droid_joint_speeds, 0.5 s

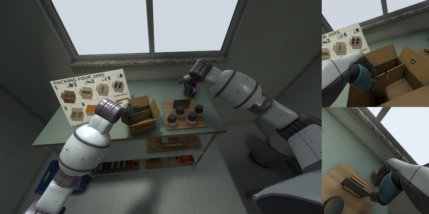R joints 58 55 -41 111 -146 86 -136, 711 -355 1006, -2 -17 -98, 99 -14 0, 29, tips 21 33 153, 30 83 154, 6 83 155. L joints 41 24 -35 120 15 -88 54, 648 36 948, 7 -25 -97, -99 -10 -4, 0, tips 22 -49 153, 30 -68 154, 6 -66 154. Torso joints 522. Base. Head -14 46. Camera 163 -19 1497, 68 -17 -72, -25 -97 0

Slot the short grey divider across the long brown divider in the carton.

[-0.09, -0.02, -0.06, -0.07, -0.10, -0.14, 0.04, 0.79, 0.000, 0.003, 0.000, 0.000, 0.002, 0.002, 0.000, -0.004, 0.000, 0.00, 0.00, 0.00, 0.00, 0.00, 0.00, 0.00, 1.00, 0.000, 0.000, 0.000, 0.000, 0.000, 0.000, 0.000, 0.000, 0.000, 0.000, 0.000, 0.000, 0.000, 0.00, 0.00]
